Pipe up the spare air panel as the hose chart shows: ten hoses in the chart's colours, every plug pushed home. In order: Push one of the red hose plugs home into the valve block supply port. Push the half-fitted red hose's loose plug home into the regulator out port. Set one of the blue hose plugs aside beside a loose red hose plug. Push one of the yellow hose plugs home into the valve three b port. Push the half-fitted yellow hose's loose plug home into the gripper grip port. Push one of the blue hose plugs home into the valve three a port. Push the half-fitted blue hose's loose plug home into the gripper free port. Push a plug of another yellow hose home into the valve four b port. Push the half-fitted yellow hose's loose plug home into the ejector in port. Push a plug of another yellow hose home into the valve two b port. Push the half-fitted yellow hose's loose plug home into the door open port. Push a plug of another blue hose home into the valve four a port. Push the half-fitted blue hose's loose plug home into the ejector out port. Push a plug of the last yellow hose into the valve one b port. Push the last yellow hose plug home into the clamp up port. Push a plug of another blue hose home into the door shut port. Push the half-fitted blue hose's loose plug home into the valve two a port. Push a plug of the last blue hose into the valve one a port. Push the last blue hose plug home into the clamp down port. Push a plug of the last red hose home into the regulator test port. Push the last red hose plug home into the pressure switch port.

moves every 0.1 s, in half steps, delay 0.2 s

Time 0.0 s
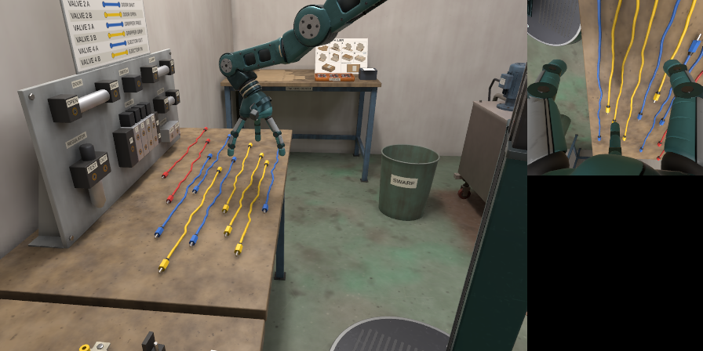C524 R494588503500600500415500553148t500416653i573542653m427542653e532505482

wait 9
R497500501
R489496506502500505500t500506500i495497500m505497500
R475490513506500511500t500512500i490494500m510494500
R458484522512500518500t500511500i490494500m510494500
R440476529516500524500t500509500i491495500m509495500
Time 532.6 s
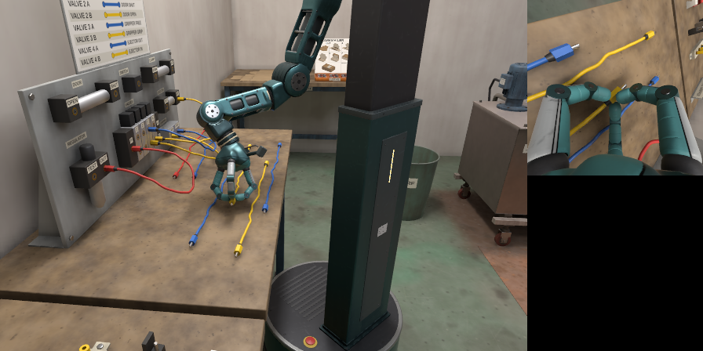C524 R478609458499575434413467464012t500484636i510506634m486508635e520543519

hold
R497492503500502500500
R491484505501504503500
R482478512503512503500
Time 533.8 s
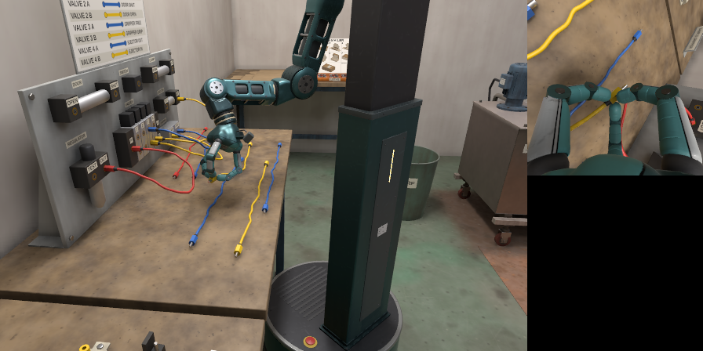C524 R464598470469576443409458494012t500484636i510506634m486508636e526546525

R464474539504534510500
R464476539504534510500t500503498m505497497
R463474541504534510500
R463474541504532510500
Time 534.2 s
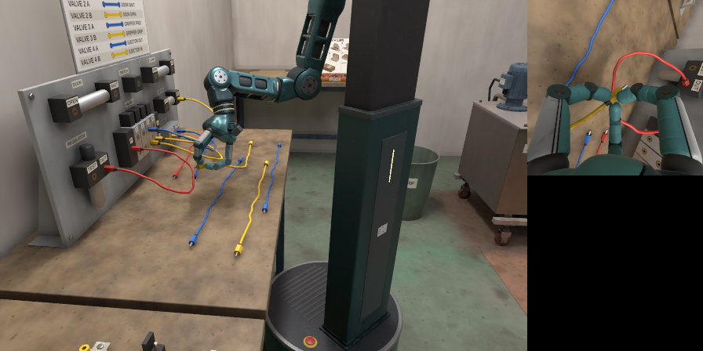C524 R455592479451575456413452515012t500484636i510506634m486508636e530547528

R464476539504532510500
R466478540502534510500
R466480540500534511500
R467482538500534511500
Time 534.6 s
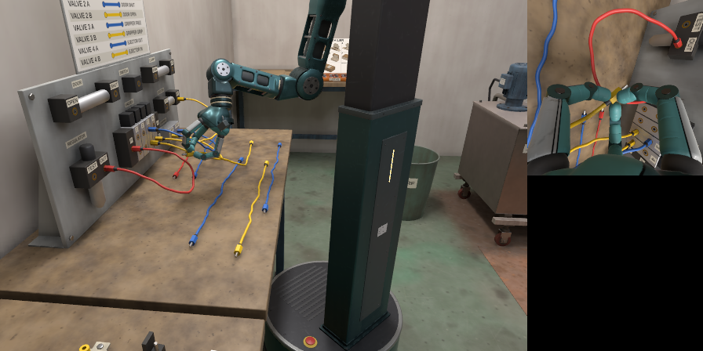C524 R446586488436572472423445534012t500484636i510506634m486508636e532547529

R467486538501534509500
R467492538501534509500m505497496
R466498536499534508500t500503497
R466504534497534507500i501501501
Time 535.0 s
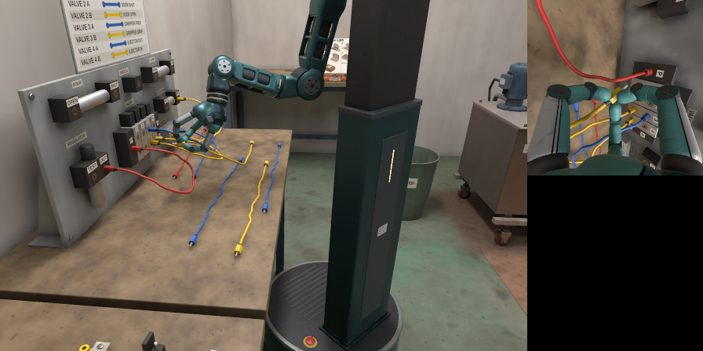C524 R439583498427567490439441552012t500484636i510506634m486508636e532547530

R464510535497534507500
R464516535497534507500t500504497i499500500m506497495
R463522532497532507500t500505497i498499499m507496495
R462526530498528506500t500506496i497498498m508495494
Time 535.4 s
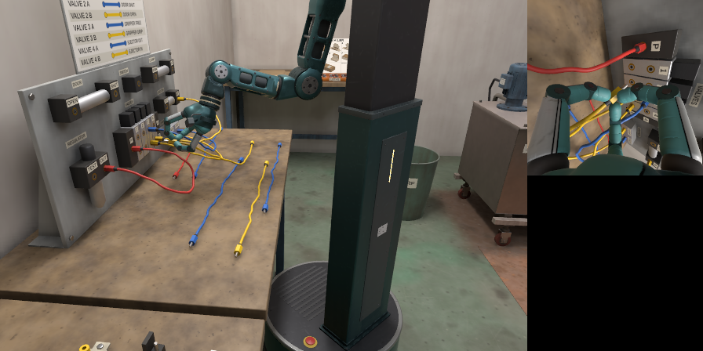C524 R430584506423563509458439567013t500484635i511506634m486508635e531547530

R459524526498526506500t500507495i496498498m509495493
R461522521498520506500t500508496i494496496m510494494
R463518515498512504500t500509495m511494493
R472514510499506502500i495497497
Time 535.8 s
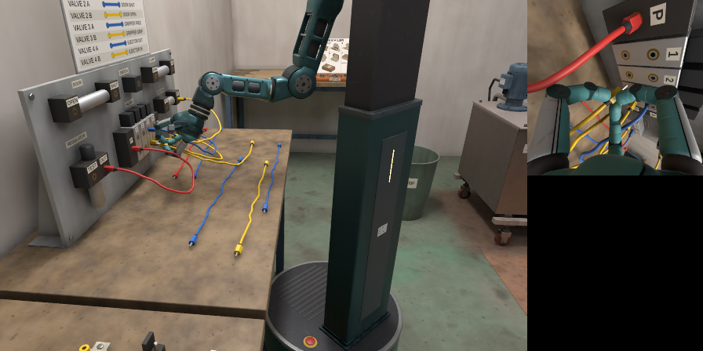C524 R422590512424560524476439575011t500484635i509505633m486508635e526546529

R481508505t500509495m512493492
R490504502
hold
hold
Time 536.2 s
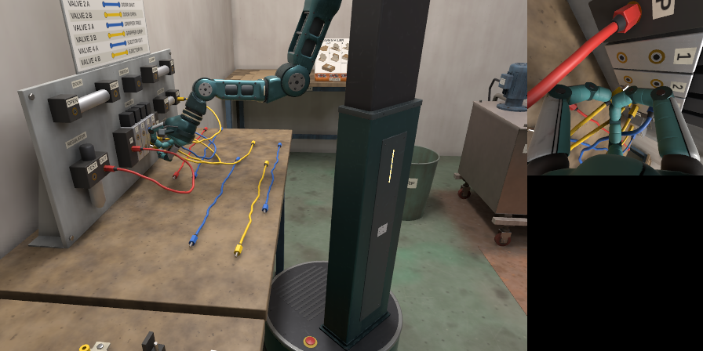C524 R417592514424559527480439577007t500485636i504502629m486508636e521544528

Rt500510494i499499500m513493491
hold
R497500501
hold
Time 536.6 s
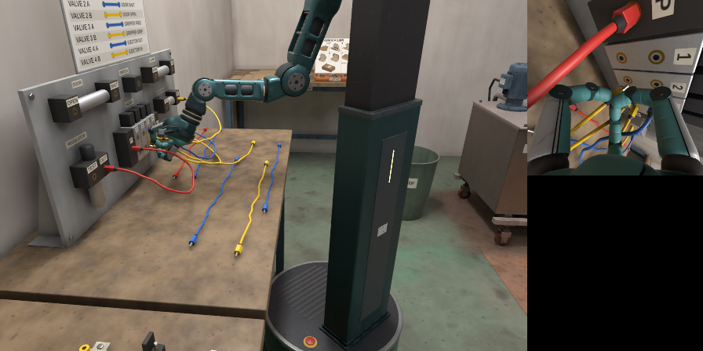C524 R417592514424559527480439577006t500486636i503502629m486508637e521544528

Rt500509495i500500501m512493492
Rt500508496i501501502m512493493
Rm511494493
Rt500507496i502501503m510494494
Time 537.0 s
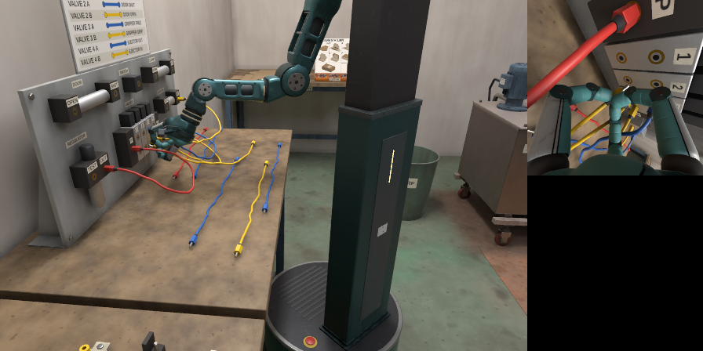C524 R417592514424559527480439577005t500486637i503501629m486508637e521544528

Rt500506497i503502503m509495495
R496502498499494497500t500504498i504502504m507496496
R494504498497490492500i504502504m506496496
R490504498497490492500i504502503m506497497
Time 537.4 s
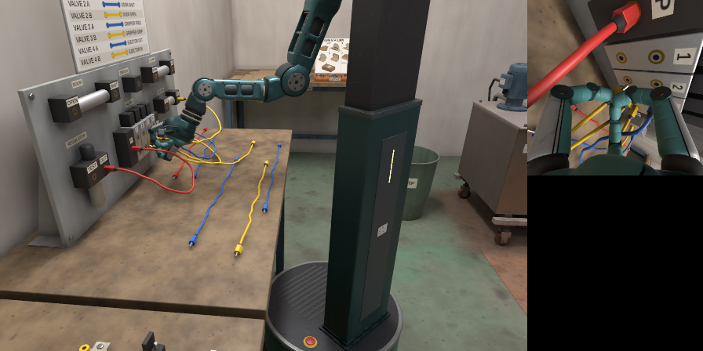C524 R417592514424559527480439577007t500486637i504502632m486508638e521544528

R487502499t500503498
R485500500m505497497
R487500501i502501501
R490500502
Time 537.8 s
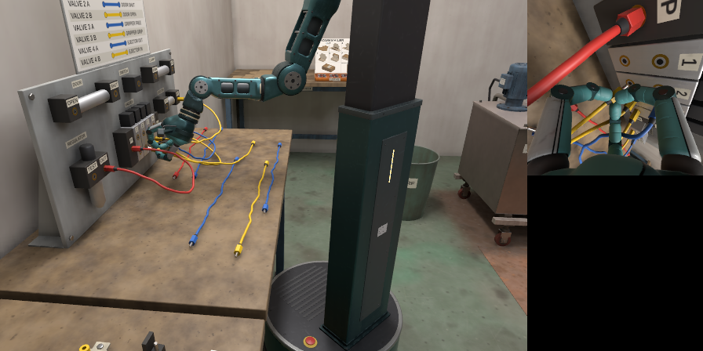C524 R416593514426563523474441577010t500486638i508505635m486508639e518543528

hold
hold
Ri499500500
hold
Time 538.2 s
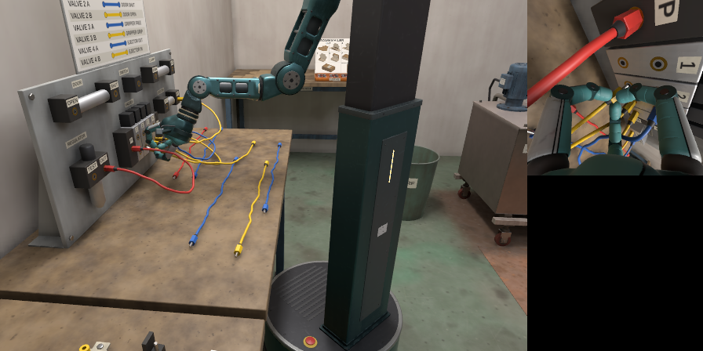C524 R415593514426563523474441577011t500486638i509505635m486508639e517543528

hold
R492500503
R490502504
R490502504
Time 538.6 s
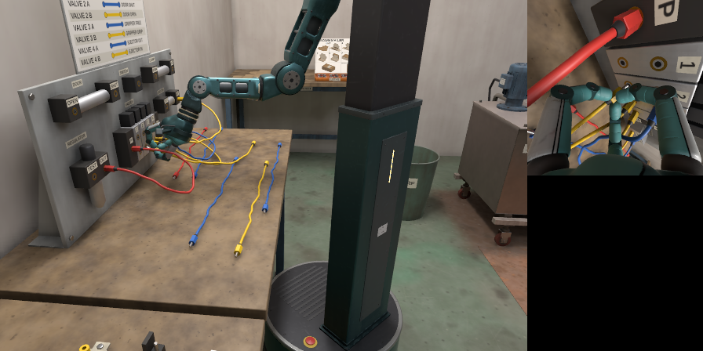C524 R415593514426563523474441577011t500486638i509505635m486508639e517543528

hold
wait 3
R490500504
R489500506
hold
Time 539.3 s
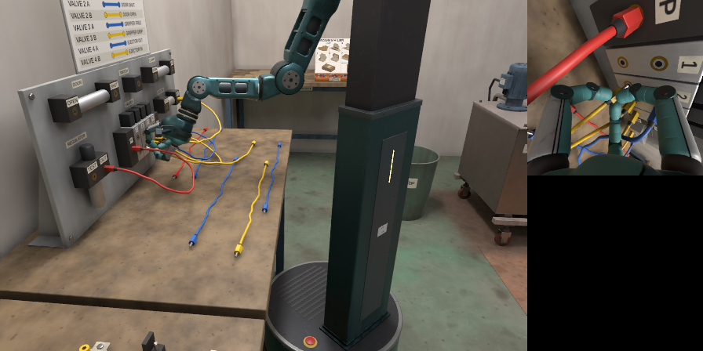C524 R415593514426563523474441577011t500486638i509505635m486508638e517543528

hold
hold
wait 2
R488500504
R485500505
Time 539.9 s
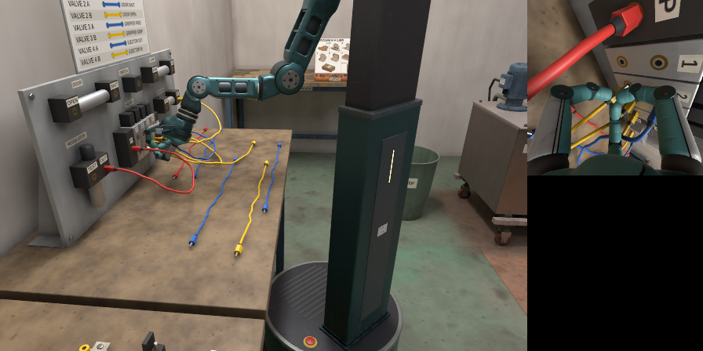C524 R414593514426563523474441577011t500486638i509505635m486508638e517543528

hold
Rm506497497
hold
hold
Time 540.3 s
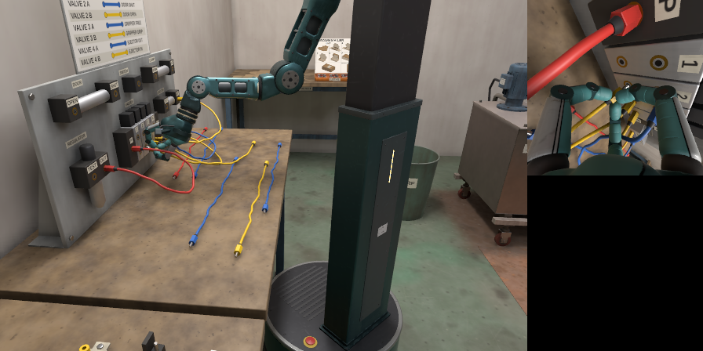C524 R414593514426563524475441577011t500486638i509505635m486508638e516542528

hold
R490500502
R496500500499498502500
R497500501
R502502501500498500500
R504502502505498498500
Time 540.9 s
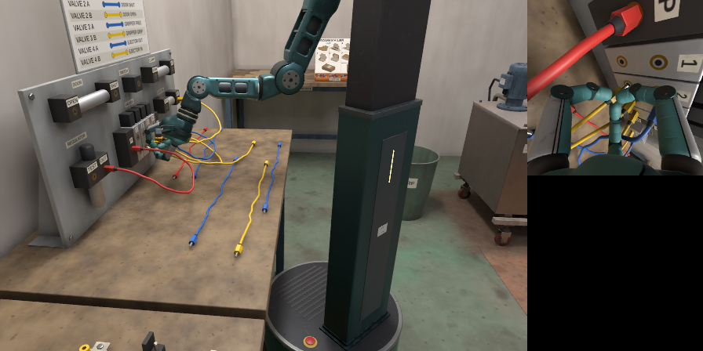C524 R415593514426563524475441577011t500486638i509505635m486508638e517543528

R506502502514496497500
R506504500523496497500
R508504501530498495500
R506502500535500495500i501500501m504498497
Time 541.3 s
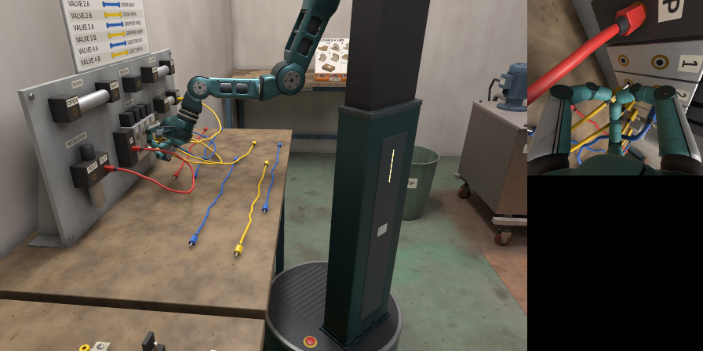C524 R415593514426562527475438574010t500485638i509505635m486508638e518543527

R506500502534500497500
R504498502529500497500
R502498501523500497500t500503498
R501500498516500498500
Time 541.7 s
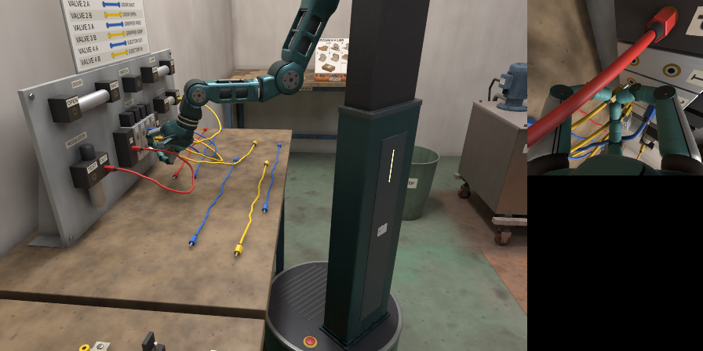C524 R417594515428556541472422557011t500485638i509505635m486508638e516542523

R502502501510500498500
hold
hold
R500498500500498500500
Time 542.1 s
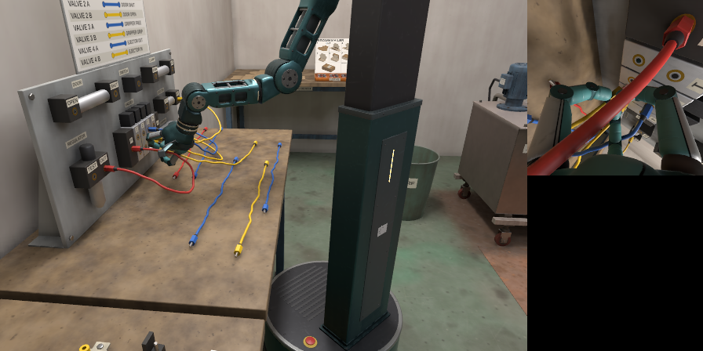C524 R417593515429551548471416546011t500485638i509505635m486508638e514540520

hold
R500500500
hold
R495498496501502503500
R492494492501504503500
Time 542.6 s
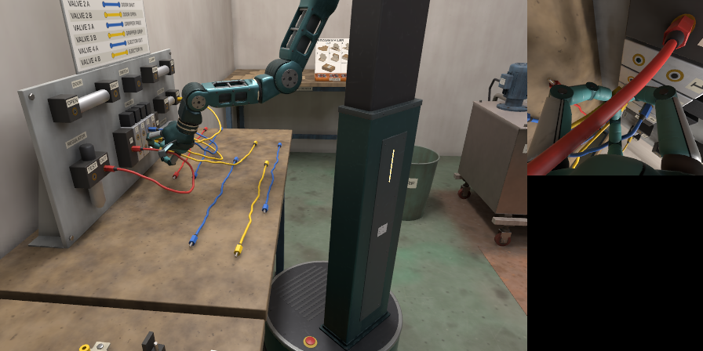C524 R417593515428551548471416545011t500485638i509505635m486508638e514540520

R492496494
R489498500500502500500
R492500503
R495500502
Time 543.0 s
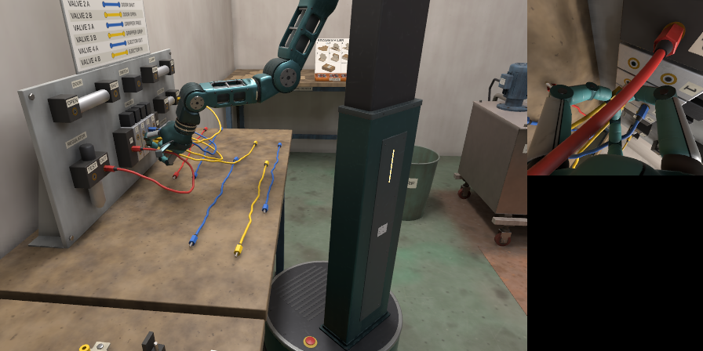C524 R416592514428549549473415546011t500485638i509505635m486508638e513539519

R497500501
hold
hold
hold
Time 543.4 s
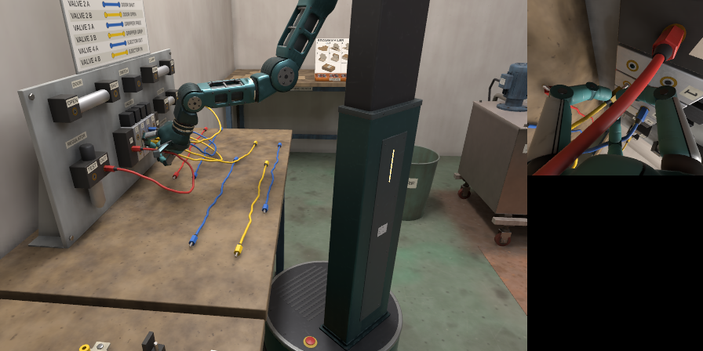C524 R415593514429549550473415546011t500485638i509505635m486508638e511539519

hold
R499502502
R498504504
R498502504
hold
R499500502
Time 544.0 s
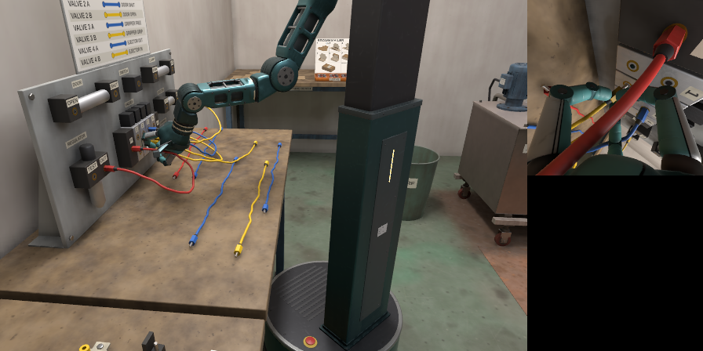C524 R415593515429549550473415546011t500485638i509505635m486508638e511539519

hold
hold
R499500502
R498500504
hold
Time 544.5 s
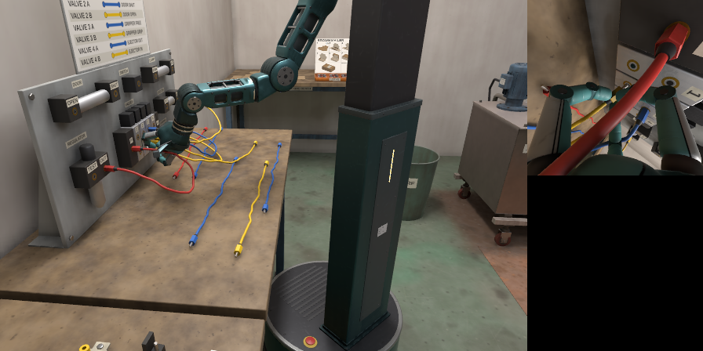C524 R414593515429549550473415546011t500485638i509505635m486508638e511539519

hold
hold
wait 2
R498502504
hold
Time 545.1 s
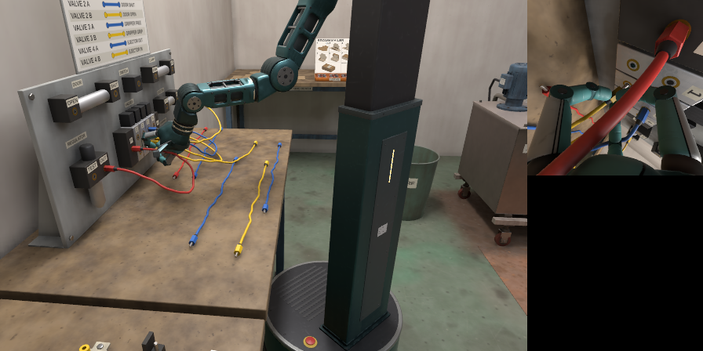C524 R414593515429549550473415546011t500485638i509505635m486508638e511539519

Rt500504498
Rm505497497
hold
hold
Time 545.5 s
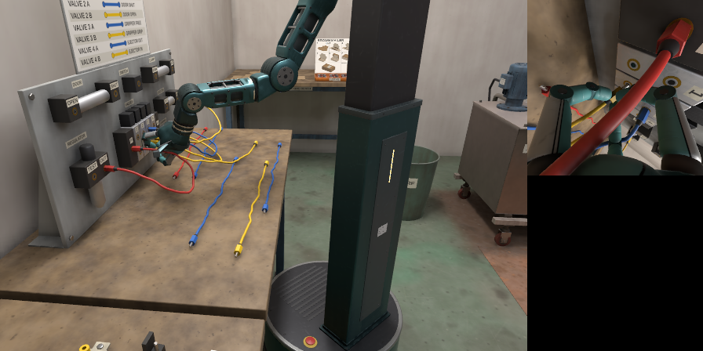C524 R414593515429549550473415546011t500485638i509505635m486508638e511539519

hold
R497500503m504498497
R495500502
R496496498499498502500
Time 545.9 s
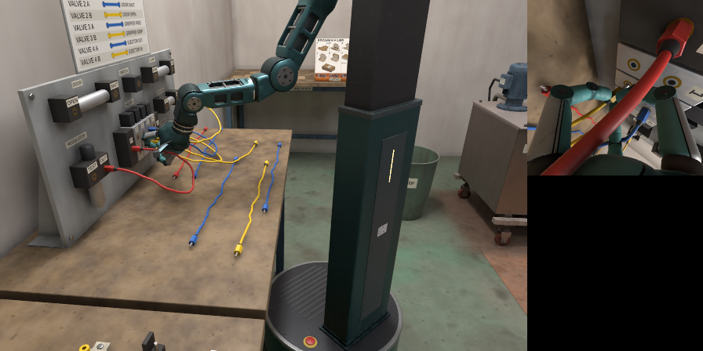C524 R414593516429549550473415546011t500485639i509505635m486508639e511539519

R497494497
R496490494501496503500t500503498
R495488491500496504500
R496488490500496504500
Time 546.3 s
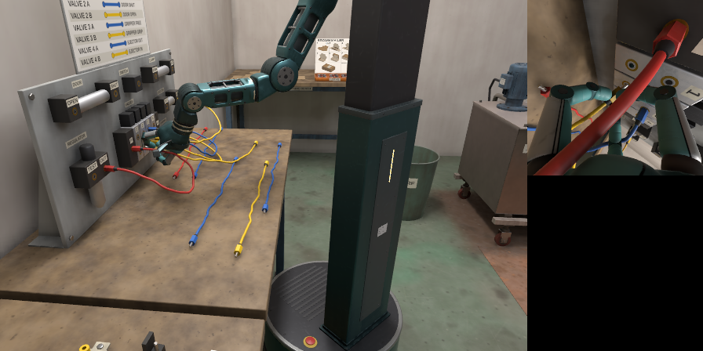C524 R414592515428549549474415546011t500485638i509505636m486508638e511539519

R495488491500496504500
R496492494
hold
hold
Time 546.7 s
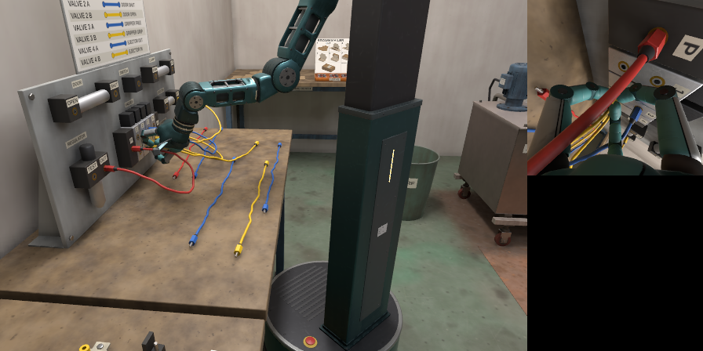C524 R414590513425546548475414545012t500485639i509505636m486508638e512539519

hold
hold
hold
hold
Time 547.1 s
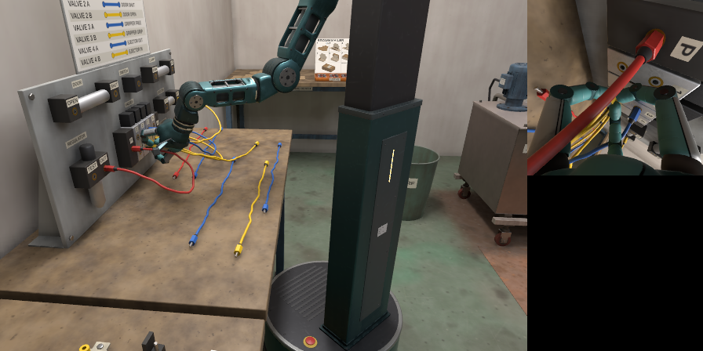C524 R413590513425546548475414545012t500485639i509505636m486508638e512539519

hold
hold
hold
hold
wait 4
